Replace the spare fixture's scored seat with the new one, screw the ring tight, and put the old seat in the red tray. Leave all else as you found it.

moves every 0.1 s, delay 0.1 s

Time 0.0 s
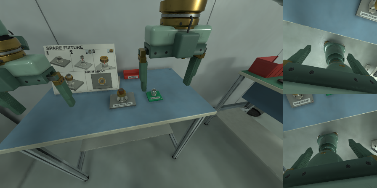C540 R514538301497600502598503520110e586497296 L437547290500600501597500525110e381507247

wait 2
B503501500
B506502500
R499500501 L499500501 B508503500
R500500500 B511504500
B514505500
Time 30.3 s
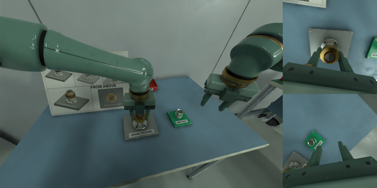C540 R566570314506598520590503456050e627527273 L498586310500600501598500517049e438506280

L500496500500468500500
L500495499500488500500
hold
hold
hold
L500490499e496499499
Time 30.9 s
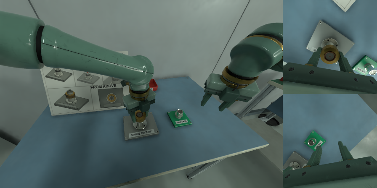C540 R566570314506598519590503456050e627528273 L499585310500600500584500554049e439504279

L500481499e493499499
L500474500
R498499500 L498472499
R490500500501499500500 L488477495
R479501500501497500500 L475485490
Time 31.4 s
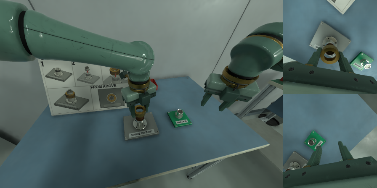C540 R565570314506598519590503456050e627527274 L499575310500600500584500554049e436501278

R465501500503495499500 L462493486
R454501500504493499500 L453498483
R447502500504492499500 L450501481
R444502500504492499500 L450501481
R443502500504492500500 L449501480
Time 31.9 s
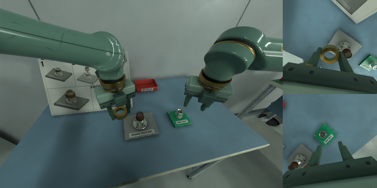C540 R546570314506597525594503465050e614519288 L479571303500600501584499554049e416497270

R443502500505492500500 L449501480
R444502500505491500500 L449501480
R444502499504491500500 L449501480
R444502499504492500500 L451501480
R446503500505492500500 L455500482
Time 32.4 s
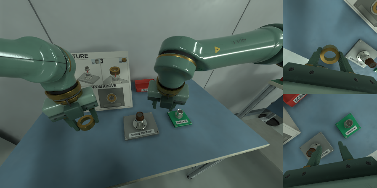C540 R516572314503594533598503480050e585512305 L452572292500600501584499554049e392499254

R458508500504493500500 L466500486
R472514500503496500500 L478500491
R487520500501498500500 L490500496e491508493
R496523500
R500519500
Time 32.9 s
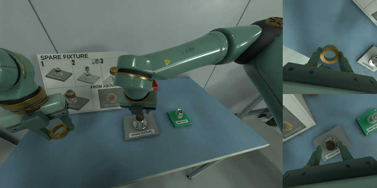C540 R496578314502592538599503489050e565513310 L436572286500600501584500554049e380505242

R501511500 L500499499
R501504499
hold
R500500500
R500500500500500500460
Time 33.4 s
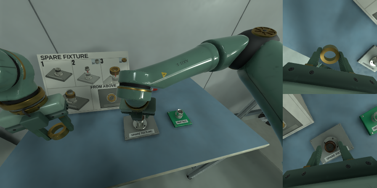C540 R496584314501593538599503490050e564517311 L436572286500600500584500554049e380505242

R500500499501500500460
R500499499501500500460
R500499500500500500490
R500499500500500500490
R500499499500500501490
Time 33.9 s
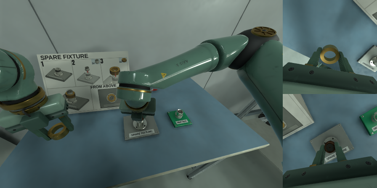C540 R496584314501592538599503490029e564516311 L436572286500600500584500554049e380505242

hold
hold
hold
hold
R500490500
R501480501
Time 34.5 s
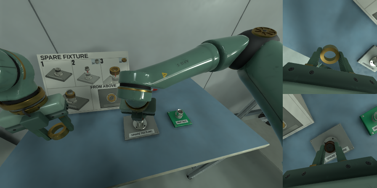C540 R496584314501592538599504490029e564517311 L436572286500600500584500554049e380505242

R503473505
R506473512
R514483527
R521494541
R524499548
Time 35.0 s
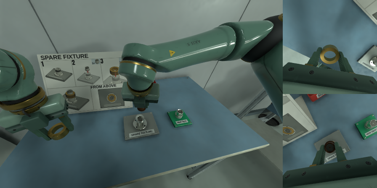C540 R499573320500592538599504490029e570511308 L436572286500600500584500554049e380505242

R524499549
R523499549
R523500550
R518501551
R512502553
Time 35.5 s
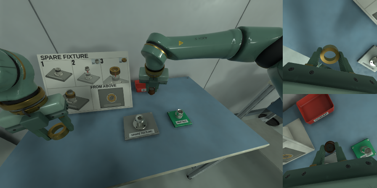C540 R512573347500593538599504490029e581515307 L436572286500600500584500554049e380505242

R505504554 L500499500
R499505554
R494506554
R490506553
R489510549
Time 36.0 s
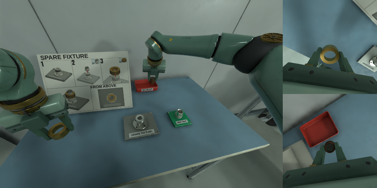C540 R514575376501593537599503490029e571520311 L436572286500600500584500554049e380505242

R490515543
R493518527
R496517511
R498511502
hold
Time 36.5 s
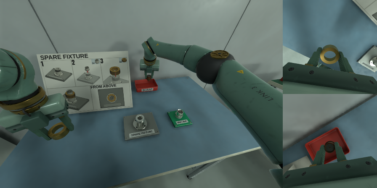C540 R510583394501593538599504490029e552530314 L436572286500600500584500554049e380505242

hold
hold
R500507500
R500515500
R500519499
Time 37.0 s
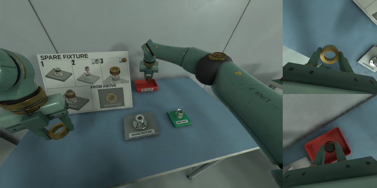C540 R510586395500592538599504490029e551531314 L436572286500600500584500554049e380505242

R500518499
R500515499
R500511500500500500521
R500506500
hold
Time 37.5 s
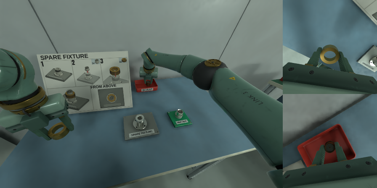C540 R510595395501592538599504490044e551536315 L436572286500600500584500554049e380505242

R500499499
hold
hold
R501490499
R501479499
R501469499
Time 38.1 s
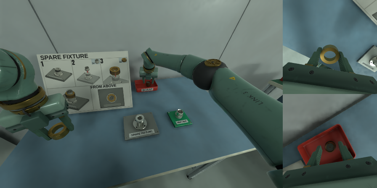C540 R510593394501592538599504490050e552536315 L436572286500600500584500554049e380505242

R502464496
R507469483498500500500
R515478469495501500500
R521489458493502501500
R524497452492503501500e550490492
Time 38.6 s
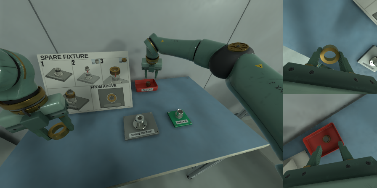C540 R514578386501594535599503489050e560525314 L436572286500600500584500554049e380505242

R525501449492503501500
R525501448492503501500
R525502449491503501500
R525502450491502501500
R526502450491502501500
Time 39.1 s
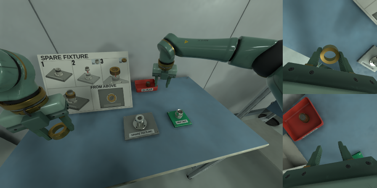C540 R527579359500598522599504483050e585521308 L436573287500600500584500554049e380505243

R526501449491503501500
R525501449491503501500
R524502450491503501500
R522505455492502501500
R518510463493502501500
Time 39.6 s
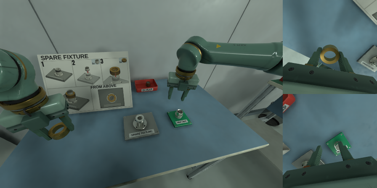C540 R540580333498600508598503478050e605522298 L436573287500600500584500554049e380505242

R511515477
R504517491
R501511498
R500504499
hold
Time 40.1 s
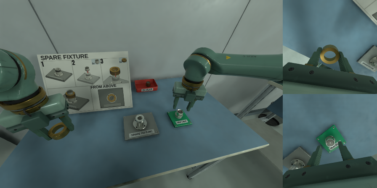C540 R544586325498600503597503477050e611526293 L436573286500600500584500554049e380505242

hold
R501505500
R501511500
R501515500
R501515500
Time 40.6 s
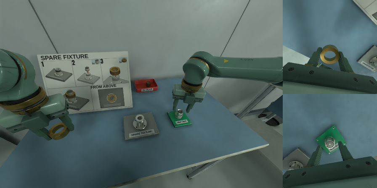C540 R545590325498600503597503477050e611527294 L436573287500600500584500554049e380505243

R501514499
R500511499
R500506499
hold
hold
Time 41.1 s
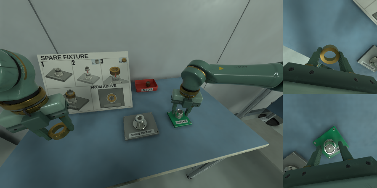C540 R545596325498600503597503477050e611530294 L436573287500600500584500554049e380505242

R500500500500500500460
R500500500500500500460
R500499500500500500465
hold
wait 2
R500490499
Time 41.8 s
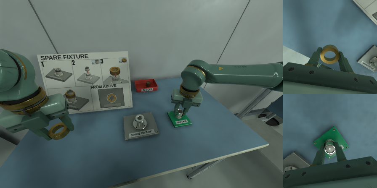C540 R545596325498600503597503477029e611530294 L436573287500600500584500554049e380505242

R500479499
R500470499
R498465499
R490467497500499500500
R478474493500498499500
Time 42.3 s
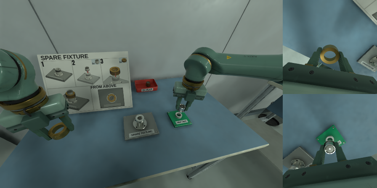C540 R544584325498600504597503477029e611526293 L436573287500600500584500554049e380505243

R464485490500497499500
R453495487500497500500
R448499486500496501500
R447500486500496501500
R446501486500496501500
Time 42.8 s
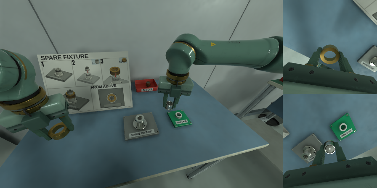C540 R527577320499600504598502481029e596520303 L436573287500600500584500554049e380505243

R447502487500496501500
R452503488500497501500
R461505490500497501500
R477509494
R490512497
